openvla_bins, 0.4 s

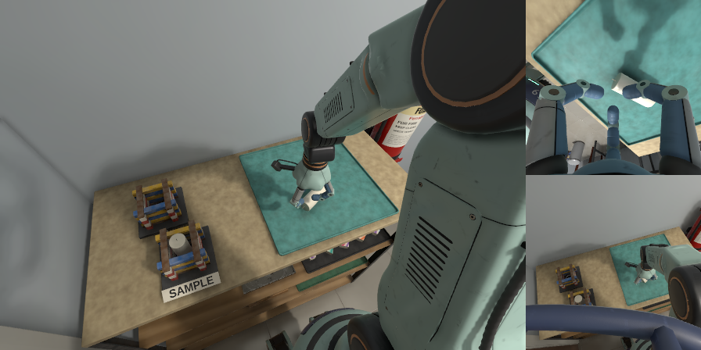R 122 64 670, 0 63 77, 67 -57 47, 30, tips 0 -23 133, 20 11 133, -20 11 133. Base. Head -22 51. Camera 1533, 0 -63 -77

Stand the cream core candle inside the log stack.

128 130 130 128 129 130 53 128 128 128 128 128 128 128 128 128 128 128 128 128 128
